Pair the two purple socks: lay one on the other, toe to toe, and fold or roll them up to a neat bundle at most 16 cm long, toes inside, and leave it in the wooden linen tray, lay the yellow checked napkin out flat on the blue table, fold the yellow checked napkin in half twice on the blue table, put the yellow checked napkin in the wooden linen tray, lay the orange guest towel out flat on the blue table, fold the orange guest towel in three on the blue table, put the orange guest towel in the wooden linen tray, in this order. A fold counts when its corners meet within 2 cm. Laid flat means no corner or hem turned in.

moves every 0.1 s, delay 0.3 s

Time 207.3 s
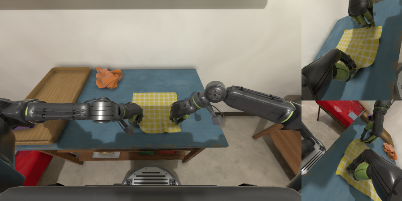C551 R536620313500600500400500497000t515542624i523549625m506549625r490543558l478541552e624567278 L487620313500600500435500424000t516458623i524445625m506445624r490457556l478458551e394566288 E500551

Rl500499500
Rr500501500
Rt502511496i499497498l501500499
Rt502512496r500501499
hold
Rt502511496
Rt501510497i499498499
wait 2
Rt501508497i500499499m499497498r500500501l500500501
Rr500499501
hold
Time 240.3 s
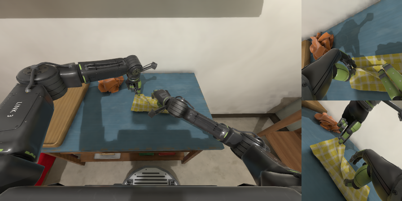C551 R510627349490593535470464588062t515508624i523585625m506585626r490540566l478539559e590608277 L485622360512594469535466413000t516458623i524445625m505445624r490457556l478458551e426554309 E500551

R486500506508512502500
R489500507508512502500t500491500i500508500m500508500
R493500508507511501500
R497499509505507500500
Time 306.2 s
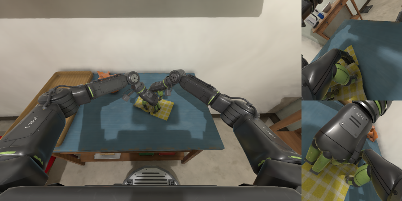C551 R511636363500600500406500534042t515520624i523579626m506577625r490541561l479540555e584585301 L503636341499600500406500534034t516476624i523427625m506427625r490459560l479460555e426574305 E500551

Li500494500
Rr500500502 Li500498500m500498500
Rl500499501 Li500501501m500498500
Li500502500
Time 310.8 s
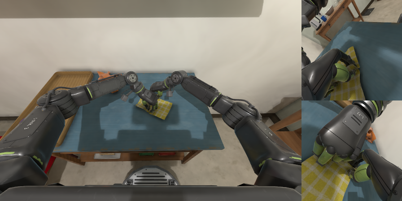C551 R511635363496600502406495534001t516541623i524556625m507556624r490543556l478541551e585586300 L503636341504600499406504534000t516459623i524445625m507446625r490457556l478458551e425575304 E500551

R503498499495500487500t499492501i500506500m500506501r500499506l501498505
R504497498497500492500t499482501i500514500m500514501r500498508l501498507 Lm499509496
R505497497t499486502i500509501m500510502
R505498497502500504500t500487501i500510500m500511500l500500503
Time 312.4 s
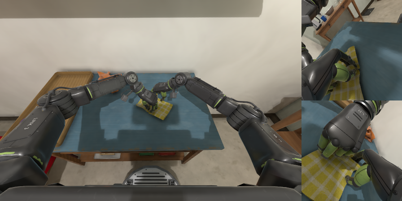C551 R515636363493600502406493534031t515524624i524571625m506571625r490540566l479539559e589586298 L503636341504600499406504534000t516460623i524446625m507447625r490457556l478458551e425576305 E500551

R498498500t500502500i500497500m500497500r500500497
R498498500t498487505i501505502m500505503r500500504l499500503
R497499500t499495503i500501501m500501502r500500504l499500503
R497499500t500505499i500495499m500496499r500501500l500500501
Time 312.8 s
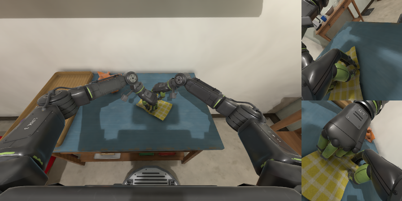C551 R514636363492600503406491534004t517542620i523562623m506561622r490540561l480540555e589587297 L503636341504600499406504534000t516460623i524446625m507447625r490457556l478458551e425575304 E500551

R498499500t501515495i499490498m499491497r500500497l501501497
Rt499494502i501500501m500500501r500500502l500500502
Rt499496502i500503501m500502502r500499503
Rt500502500i500501500m500499500r499500500l500500501
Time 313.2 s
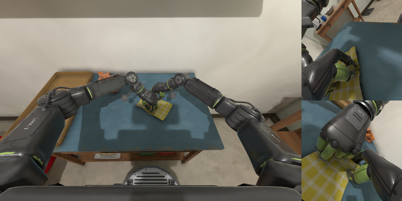C551 R513636363492600503406491534002t516542621i523559624m506559623r490541562l479540556e588587298 L503636341504600499406504534000t516460623i524446625m507447625r490457556l478458551e425575304 E500551

Ri500498499r500500497l501500497
Rt500503500i500499500m500499500l501500497
Rt500498501r500500497l500500498
Rt500496501i500501501m500501501l500500498
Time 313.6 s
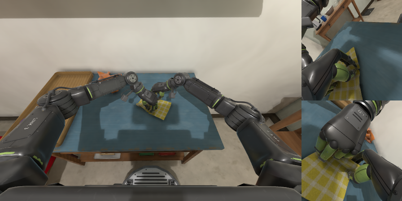C551 R513636363492600503406491534003t516541622i523560624m506559624r490540563l479540557e588587298 L503636341504600499406504534000t516460623i524446625m507447625r490457556l478458551e425575304 E500551

Rt500497501r500501498l500501498
Rt500497501r500501500l500501500
Ri500501500m500501500r500501501l500500501
R499499500499500497500t500498501r500500502l500499502
R499499501497500492500r500500502l500500502
R499498501496500488500t500497500r500500502l500500502
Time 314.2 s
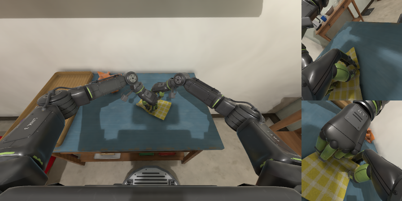C551 R513636363492600503406491534007t515538623i523561625m506560625r490541561l479540555e588587298 L503636341504600499406504534000t516460623i524446625m507447625r490457556l478458551e425575304 E500551

R499497500495500487500t500496500m500501500r500500502
R499497499496500489500t500491501i500505501m500506501r500500502l501499503
R501497498497500491500t500494501i500502500m500503501r500500502
R503498498499500498500t500491500i500506500m500507500r500500502l500500501
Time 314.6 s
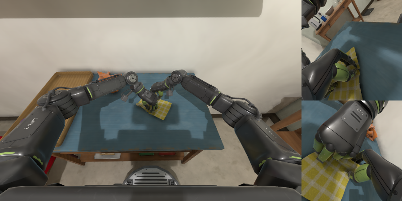C551 R513636364505600498406505534010t515536624i523562625m506561625r490541563l478540557e582582302 L503636341504600499406504534000t516460623i524446625m507447625r490457556l478458551e425575304 E500551

R504499498502500506500i501505500m500505500
R504501497504500510500
R503501498504500510500
R502501498504500509500l500500501
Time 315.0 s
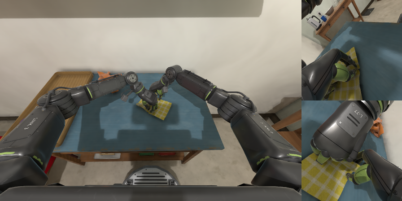C551 R514636363510599496407511534027t515526624i523568625m506568625r490541566l479539559e582582303 L503636341504600499406504534000t516460623i524446625m507447625r490457556l478458551e425575304 E500551

R501501498503500508500
R500501499502500506500
Rt500501501i500498500m500498500
Rt500505499i499497499m500498499l501500499
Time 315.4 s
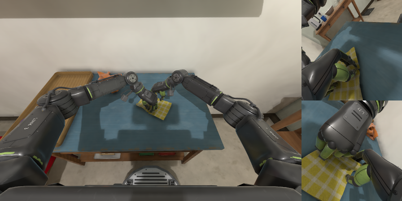C551 R515636363498600501406498534030t515524624i524569626m506569625r490541566l478539560e587586298 L503636341504600499406504534000t516460623i524446625m507447625r490457556l478458551e425575304 E500551

R498501499t501513497i499493498m500494498r500500497l501500498
Rt502520495i499490498m500491497l501500497
R497500500i499492498r500500497
R498499500t501510497i499494499m500494499r500500497l500500497
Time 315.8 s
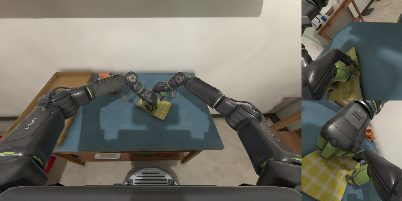C551 R514636363494600502406494534023t515529623i523566625m506567624r490541565l479539559e588587298 L503636341504600499406504534000t516460623i524446625m507447625r490457556l478458551e425576305 E500551

R498498500t500506498i499495499m500496499e499497503
R498499500i500495499m500496500r500500497l500500498
R498499500t500505499i500494499r500500497l500501498
R497499500t500506498i499494499m500495499l500501498
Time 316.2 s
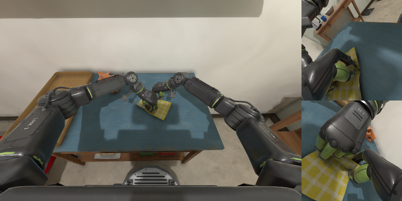C551 R514637363494600502406494534001t517543620i523559623m506559622r490541562l479540556e587586299 L503636341504600499406504534000t516460623i524446625m507447625r490457556l478458551e425576304 E500551

R497499500500500499500t501508498i499493499r500501497l500501498
R497499501499500498500i499493498m500494498l500501498
R497499501499500497500t501509497i499492498
Rt501510496m499493497r499501499l500501499
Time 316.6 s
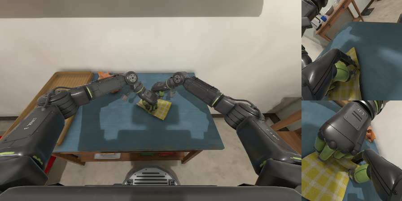C551 R512636364494600502406494534000t516542621i523558624m506557623r490541559l479541553e586585299 L503636341504600499406504534000t516460623i524446625m507447625r490457556l478458551e425575304 E500551

Ri499492497
Rt501511496i499492497r499501499
Rr500501499
hold
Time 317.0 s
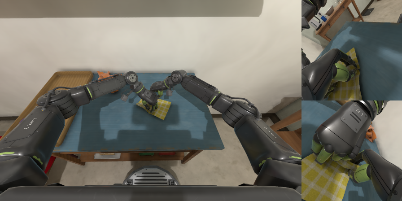C551 R512636364497600501406497534000t516542621i523557625m506557624r490542556l478542551e585585300 L503636341504600499406504534000t516460623i524446625m507447625r490457556l478458551e425575305 E500551

R500498499t500508497i499494498m500495498r500500501
R500496499t499500500i500499499m501500500l500499501
R499493499t499485503i500510501m500511502r500498505l501497505
R499491500t499488503i500507501m500507502r500498509l501498505
R500492500t499479502i500516501m500515501
R500493501499500499500t499493501i500506500m500505500l500500502
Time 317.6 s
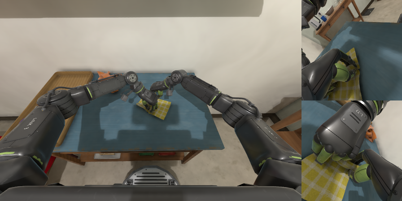C551 R512635364497600501406497534001t516541622i524558625m506557624r490542557l478541552e585584300 L503636341504600499406504534000t516460623i524446625m507447625r490457556l478458551e425575304 E500551

R500494503499500498500t500488500i500511500m500511500r500500502l500500502
R500494504499500497500t500498500i500503500m500504500
R500495505t500489500i500510500m500511500l500500502
R500495505500500498500t500497500i500504500m500505500
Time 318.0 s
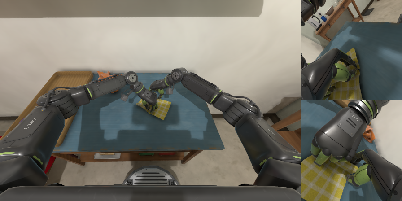C551 R512632365498600500406498534033t515523625i524571626m506571625r490540565l479539557e584582302 L503636341504600499406504534000t516460623i524446625m507447625r490457556l478458551e425575304 E500551

R502497506499500497500t500488500i500511500m500510500
R503498507499500497500t500498500i500501500m500501500
R503498507499500497500t500489500i500510500m500509500
R504499508499500496500t500498500i500501500m500502500
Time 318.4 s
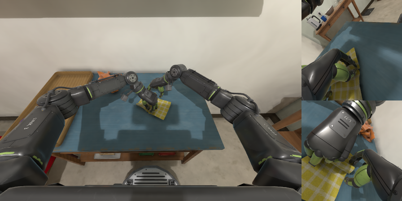C551 R512631368503600499406503534052t515514625i524581626m506581626r490540566l478539559e581580304 L503636341504600499406504534000t516460623i524446625m507447625r490457556l478458551e425575304 E500551

R504499508499500496500t500491500i500509500m500509500
R503499506499500496500i500505499
R502498503
hold
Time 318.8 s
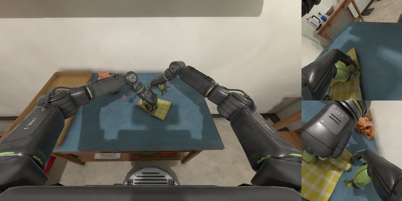C551 R514631371508600497406508534066t515506625i524587626m506588626r490540566l478539559e577578306 L503636341504600499406504534000t516460623i524446625m507447625r490457556l478458551e425575304 E500551

hold
R500502500500500498500t500499499i500501500
R500504500499500497500t500499500
R499505499
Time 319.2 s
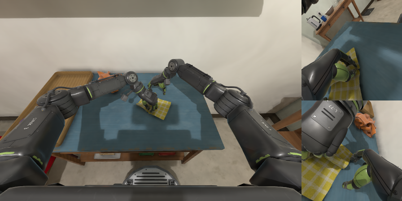C551 R515631372510599496407510534076t515501625i524592625m506593626r490540566l478539559e576577307 L503636341504600499406504534000t516460623i524446625m507447625r490457556l478458551e425575304 E500551

R499505499
R500505499
R501504499
R500503499
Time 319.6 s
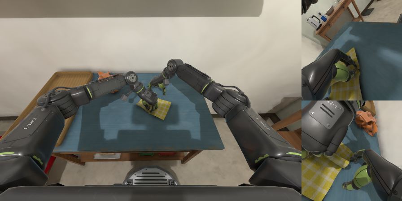C551 R515633372513599495407513534077t515500625i524593625m506593626r490540566l478539559e574577307 L503636341504600499406504534000t516460623i524446625m507447625r490457556l478458551e425575304 E500551

R500502499
hold
R500500498t500498500i500503501m500503500
R499499498499500498500i500503500m500504499
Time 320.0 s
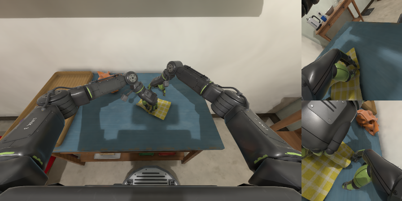C551 R515635373512599496407513534077t515500625i524593625m506593626r490540566l478539559e573578307 L503636341504600499406504534000t516460623i524446625m507447625r490457556l478458551e425575304 E500551

R498498498499500497500t500496500i500505500m500506500
R497499498i500505500m500503500
R497499498t500497500i500507500m500503500
R497500498
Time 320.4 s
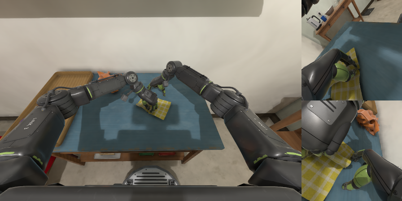C551 R514634372514599495407515534083t515498625i524595626m506597625r490540566l478539559e572577307 L503636341504600499406504534000t516460623i524446625m507447625r490457556l478458551e425575304 E500551

R497500498500500501500t501497500i500505499m500505500
R497500497m500505500
R497499497t500496499i500504499m500507500
R498499497501499500500i500501500m500506500
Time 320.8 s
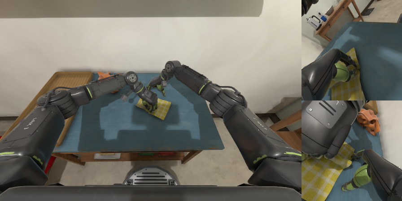C551 R513634372514599495407515534091t515494625i524603625m506599625r490540566l478539559e572577307 L503636341504600499406504534000t516460623i524446625m507447625r490457556l478458551e425575304 E500551

R498500498i500499500m500506499
R499500498500500500500m500503500
hold
Rm501501500
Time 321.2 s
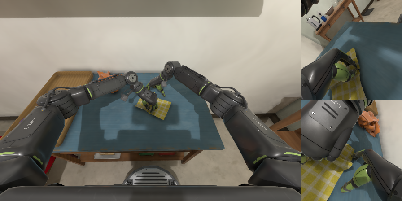C551 R512634371513599496407514534096t515490624i524604625m506605625r490540566l478539559e573578307 L503636341504600499406504534000t516460623i524446625m507447625r490457556l478458551e425575304 E500551

hold
R500499499500500501500t500501501i500499501m501499500
R500497499501500503500
R501495499502500505500m500501500
R501494499502500506500t500506502i500496501m500498501r500500499
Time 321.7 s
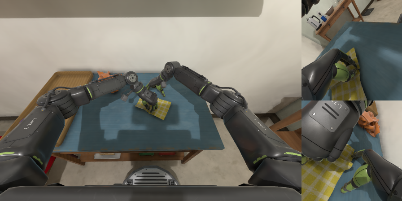C551 R512635371512599496407513534096t515490624i524604625m506606625r490540566l478539559e573578307 L503636341504600499406504534000t516460623i524446625m507447625r490457556l478458551e425575304 E500551

R501494498502500506500t500505501i500496500m500495500r500500499
R501495497502500506500i500496500r501500500
R500497495502500507500t500507500i500496500m500491500r500500501
R499498493503500507500t500507500i500496500m500495500e512505494
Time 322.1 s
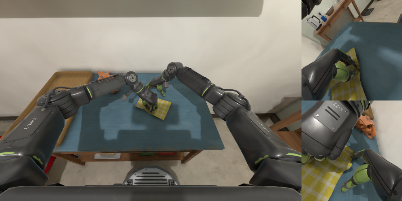C551 R512633371504600498406505534091t515495625i524599626m507603626r490540566l478539559e577580305 L503636341504600499406504534000t516460623i524446625m507447625r490457556l478458551e425575304 E500551

R500499492503500507500t500506499i500491500m500490500
R500498491503500507500t500505499i500490500m500490500
R499499491502500507500t500498500i500501500m500498500r500500499
R499499491502500507500t500507500i500497500m500496500r500500498l501500499
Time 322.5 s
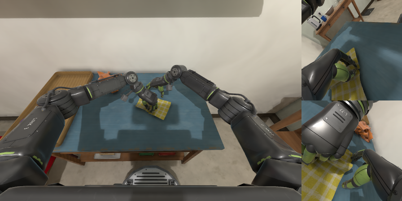C551 R511633369493600503406492534073t515503625i523591626m507592625r490540566l478539559e582583302 L503636341504600499406504534000t516460623i524446625m507447625r490457556l478458551e425575304 E500551

R500499493503500507500t500508500i500491500m500490500r500500499l501500500
R502500494503500509500t500508499i500491499m500488500r500500501
R502502494504500511500t500508500i500490500m500488500r500500501
R502503495504500512500t500509500i500495500m500495500
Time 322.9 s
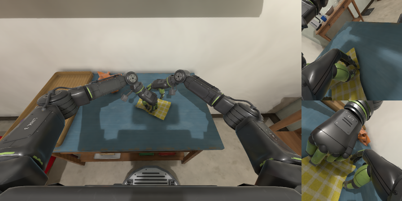C551 R511632366482598507408481533058t515510625i523583626m507583625r490540565l479539559e587587298 L503636341504600499406504534000t516460623i524446625m507447625r490457556l478458551e425575304 E500551

R501502496504500511500t500510500i500494500m500495500
R501501498503500507500t500504500i500494500m500495500
Rt500504500i500494500
R499500499500500501500t500504499i500497499m500497499r500500499
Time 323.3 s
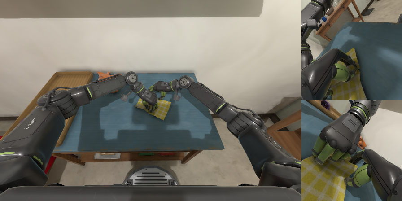C551 R511634364467593512412464532039t515520625i523576626m507574625r490540566l479539559e591594292 L503636341504600499406504534000t516460623i524446625m507447625r490457556l478458551e425575304 E500551

Rt501512498i500495499m500495499r500500497l500500498
R500499499t500502500i500498500m500499500r500501500l500499500
Rt500506499i500496500m500496500r500500499l500500499
R500499499t499500500i500500501m500499500r500500501l500500501
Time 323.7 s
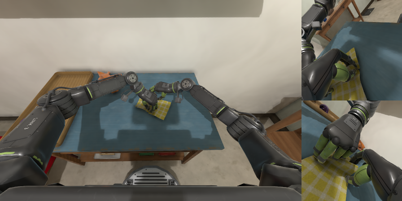C551 R511634364465593512413463532029t515525624i523570625m507570625r490540565l479539559e591595291 L503636341504600499406504534000t516460623i524446625m507447625r490457556l478458551e425575304 E500551

Rt500498500m499500500r500500501l500500501
Rt500499500i500499500m499500500
Rt501506499i500496499m500497499r500500499l500500499
R500500499500500499500t500501500i500498499m501500500r500500501l501500500
Rt500506499i500496499m500497499r500500499l500500499
R500499499500500499500t499501501i500497500m500497501r500500501l500500501
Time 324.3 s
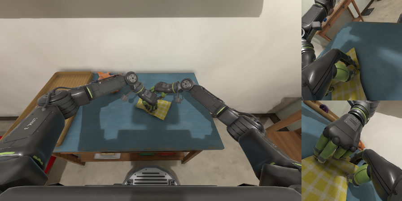C551 R511634364465593512413463532023t515529624i523567625m506567625r490540566l479539559e591595291 L503636341504600499406504534000t516460623i524446625m507447625r490457556l478458551e425575304 E500551

R500499499500500499500
R500500499499500498500t500501501i500498501m500497501
R500500499499500498500t500503500i500497500m500495500
R500499499499500498500t500504500i500496500m500495500
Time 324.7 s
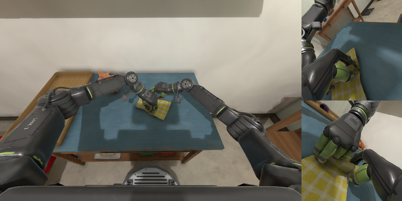C551 R511634364466593512412464532016t515532624i523563625m506564625r490540566l479539559e591594291 L503636341504600499406504534000t516460623i524446625m507447625r490457556l478458551e425575304 E500551

R500499499499500498500t500504500i500495500m500495500
R500499499500500498500
Rt500504499i500499500m500497499
Rt501511496i499495498m500494497r500500497l500500498
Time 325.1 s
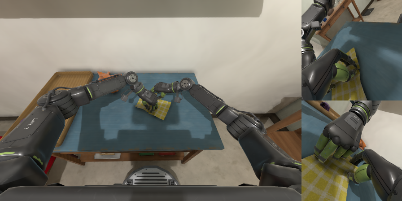C551 R511635364469595510411468532008t515536624i524559625m506558625r490540566l479539560e591593292 L503636341504600499406504534000t516460623i524446625m507447625r490457556l478458551e425575304 E500551

Rt502516494i499493497m499492496l501500497
Rt502516494i499492497m499492496r500500497
Rt502516494r500500497l501501497
Rr500500497
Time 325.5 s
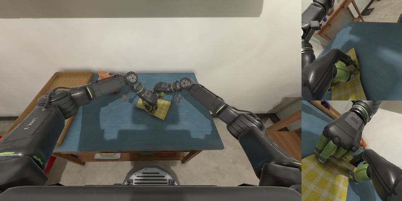C551 R511635364470595511411468532001t515540623i523557625m506555625r490540565l478539559e591593292 L503636341504600499406504534000t516460623i524446625m507447625r490457556l478458551e425575304 E500551

Rm500491496r500500497l500500498
Rr500500497l500500498
Ri498492497l500500498
Rr500501497l500501498
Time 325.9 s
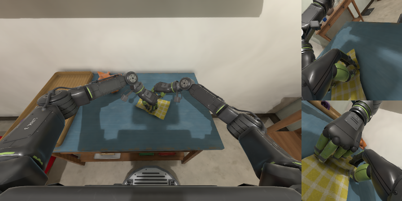C551 R511635364470595511411468532000t515541623i524556625m506556625r490540561l479540555e591593292 L503636341504600499406504534000t516460623i524446625m507447625r490457556l478458551e425575304 E500551

Rl500501498
hold
Rr499501499l500501499
Rl500501499
R500497499r499501499 L500497499
R499494499499500499500r500502499 L500494499
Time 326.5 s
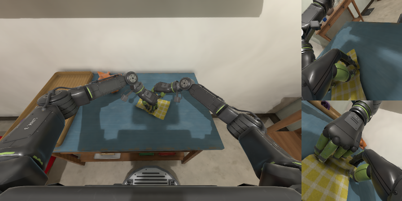C551 R511635364470595511411468532000t516541623i524556625m506555625r490541557l478541551e591593292 L503636341504600499406504534000t516460623i524446625m507447625r490457556l478458551e425575304 E500551

R499490499499500498500 L501490500
R499488498499500497500 L501487500
R500487498 L501486499
R500487499499500498500 L500486499
R500486499499500498500 L500485499
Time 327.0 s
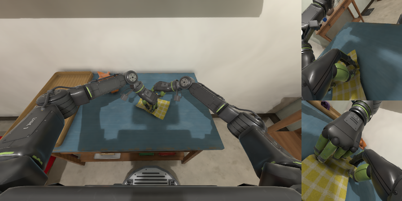C551 R511632364473596510410471533000t516541623i524556625m506555625r490543556l478542551e591591293 L504633341504600499406504534000t516460623i524447625m507447625r490457556l478458551e425574305 E500551

R499485499500500498500 L500484499500500501500
R500484499 L500483499500500503500
R500483499500500499500 L500482499501500503500
R500481499 L500482499501500503500e500486504
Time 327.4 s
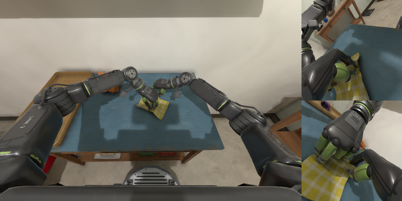C551 R511626364475597509409474533000t516541623i524556625m506555625r490543556l478542551e592588295 L504627341503600499406504534000t516460623i524447625m507447625r490457556l478458551e424571305 E500551

R500481499499500499500e502489506 L500481499501500503500
R500481500499500499500 L500481498501500503500
R499481499500500499500 L500481498501500503500
R499483498500500499500 L500483499501500503500
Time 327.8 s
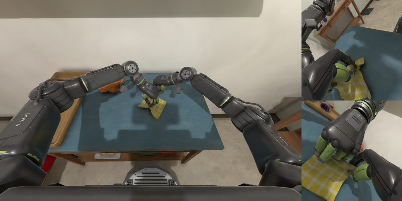C551 R512618364477597508409475533000t516541623i524556625m506555625r490543556l478542551e593584297 L504619341499600500406499534000t516460623i524447625m507447625r490457556l478458551e424565307 E500551

R500484499500500498500 L500484499501500503500
R500486499 L500486499501500503500
R499489499499500499500 L500488499502500503500
R500491499 L500492498
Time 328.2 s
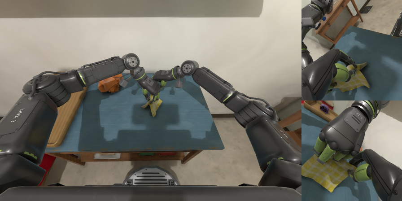C551 R512611364479597508409477533000t516541623i524556625m506555625r490543556l478542551e594580298 L503612341494600502406494534000t516460623i524447625m507447625r490457556l478458551e424561308 E500551

L500496498
hold
hold
hold
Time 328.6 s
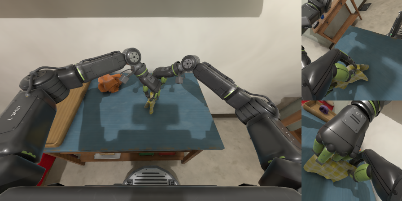C551 R512608364479598507408478534000t516541623i524556625m506555625r490543556l478542551e594579299 L503609341491600503406491534000t516460623i524447625m507447625r490457556l478458551e425558308 E500551

R499499499
hold
hold
hold
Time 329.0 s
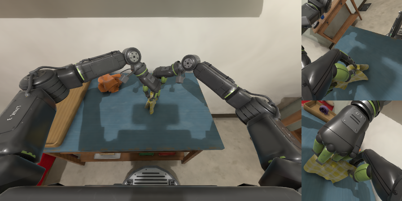C551 R512608364479598507408478534000t516541623i524556625m506555625r490543556l478542551e594579299 L503609341491600503406491534000t516460623i524447625m507447625r490457556l478458551e425558308 E500551

hold
hold
hold
hold
